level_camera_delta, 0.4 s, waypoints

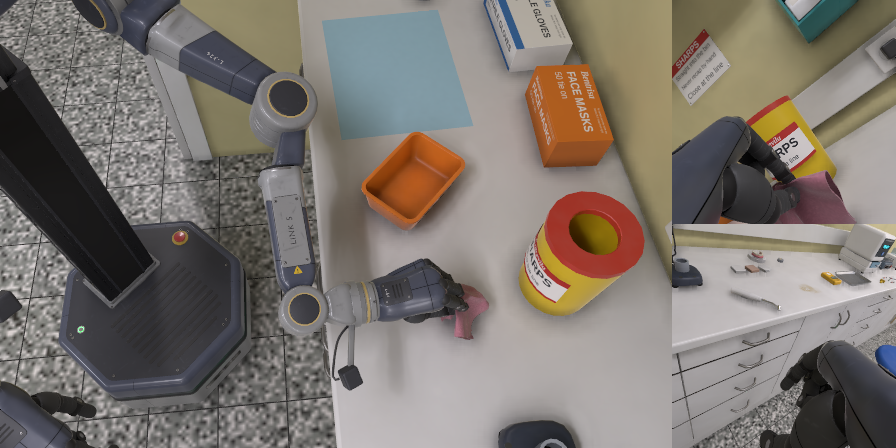R -290 728 120, 32 93 16, 64 -8 -76, 28, tips 15 17 124, 15 77 125, 7 44 75, -10 40 66, -22 39 59. L 177 815 311, 73 67 14, -66 74 -13, 0, tips 15 -37 124, 17 -51 125, 7 -45 63, -10 -43 56, -22 -42 51. Camera 900, -1 87 49, 100 1 0

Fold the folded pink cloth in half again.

R500500500500500500501t500500500m500500499r500500499l500500500 L465507493500500501500t502487496i502512496m500500501r500500500l500500500
